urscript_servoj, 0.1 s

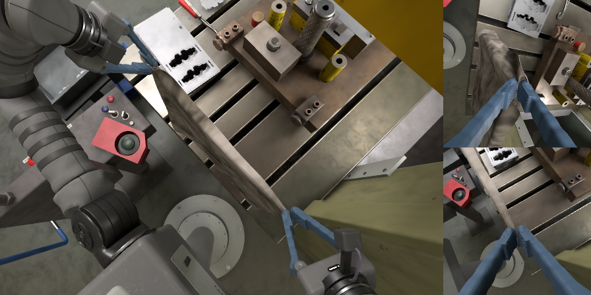R joints 141 44 -93 126 148 -71 -142, 333 -12 434, 23 54 -81, 93 -38 1, 2. L joints 133 85 -76 118 -132 156 -109, 331 423 435, 37 -10 -92, 92 13 36, 2. Camera 259 110 947, 13 14 -98, 74 -68 0
servoj([2.4692, 0.7641, -1.6226, 2.2062, 2.5811, -1.2334, -2.4853]) # right
rq_move(252) # right
servoj([2.3276, 1.4812, -1.3283, 2.0588, -2.3038, 2.7261, -1.8964]) # left
rq_move(252) # left

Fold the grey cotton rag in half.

servoj([2.4771, 0.7251, -1.6435, 2.1843, 2.5722, -1.2167, -2.4942]) # right
rq_move(248) # right
servoj([2.3552, 1.4818, -1.3426, 2.1174, -2.4219, 2.7588, -1.9131]) # left
rq_move(253) # left
